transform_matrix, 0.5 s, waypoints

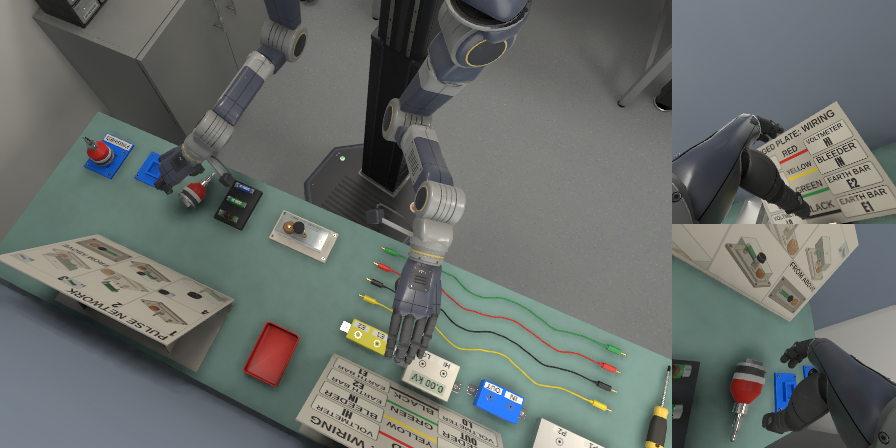R 487 -262 100, -9 -30 -95, 94 -35 2, 76, tips 15 1 124, 24 92 125, 6 92 125, -10 40 66, -22 39 60. L 506 382 322, 46 19 -87, -80 -33 -50, 96, tips 15 12 123, 21 -106 124, 4 -106 125, -13 -107 122, -28 -104 102. Base. Camera 655 374 1181, -26 -22 -94, -60 80 -2
right matrix: 0.333 0.938 -0.095 0.487 0.888 -0.346 -0.303 -0.262 -0.317 0.017 -0.948 0.100; gripper: 0.076; thumb: 0.015 0.001 0.124; index: 0.024 0.092 0.125; middle: 0.006 0.092 0.125; ring: -0.010 0.040 0.066; little: -0.022 0.039 0.060
left matrix: 0.379 -0.802 0.462 0.506 -0.925 -0.328 0.190 0.382 -0.001 -0.499 -0.866 0.322; gripper: 0.096; thumb: 0.015 0.012 0.123; index: 0.021 -0.106 0.124; middle: 0.004 -0.106 0.125; ring: -0.013 -0.107 0.122; little: -0.028 -0.104 0.102
base: 0.000 0.000 0.000

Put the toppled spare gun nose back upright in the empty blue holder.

right matrix: -0.204 0.973 0.107 0.478 0.900 0.229 -0.370 -0.258 -0.384 0.021 -0.923 0.101
left matrix: 0.379 -0.802 0.462 0.506 -0.925 -0.328 0.191 0.382 -0.002 -0.500 -0.866 0.322
base: 0.000 0.000 -0.001
